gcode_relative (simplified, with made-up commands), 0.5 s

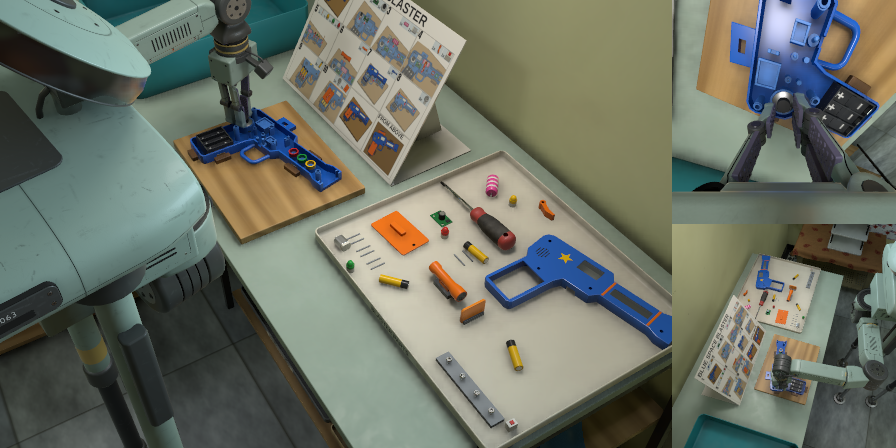R 580 385 59, 0 0 -100, -95 -31 0, 22. Base. Camera -41 -734 1004, 43 56 -71, 78 -62 -3

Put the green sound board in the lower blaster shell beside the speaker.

G91 G1 X0.4 Y-0.7 Z27.7
